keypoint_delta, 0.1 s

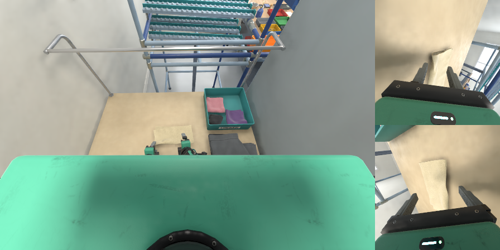R -21 743 264, -15 74 66, 8 68 -73, 108. L -208 767 248, -2 66 75, -1 -75 66, 50. Base. Head 0 62. Camera 833, 0 88 47, 100 0 0

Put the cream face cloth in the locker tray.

R499494519470512490505506479 L492491500500497501500498502 B500500500 E500500
